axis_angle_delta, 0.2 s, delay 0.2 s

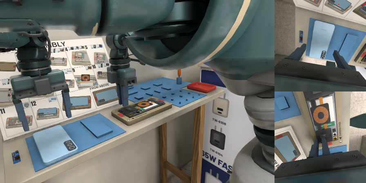R 383 97 46, 0 0 -100, -100 -1 0, 12. L 362 341 74, 0 0 -100, 1 -100 0, 92. Base. Camera -116 395 271, 77 -56 -31, -60 -80 -6

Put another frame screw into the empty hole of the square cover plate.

right position: -1.5 -5.0 -0.1; rotation: -0.69 0.71 0.10 0.1
